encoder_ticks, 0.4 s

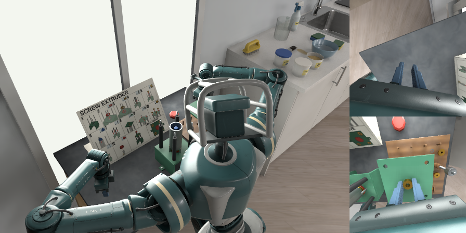R joints 122 67 -116 112 102 -89 34, 409 -322 177, 0 -1 -100, 13 -99 1, 24. L joints 114 67 -123 128 -90 75 115, 352 270 84, 1 -1 -100, 84 -54 1, 22. Torso joints 356. Base. Camera -301 483 1090, 55 -49 -68, -65 -76 2
3432,2809,731,3320,3210,1033,2440,24,3340,2812,650,3502,1025,2904,3358,22,356,0,0,2048

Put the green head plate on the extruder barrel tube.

3510,2727,790,3299,3319,951,2506,1,3340,2813,650,3502,1025,2904,3358,22,356,0,0,2048
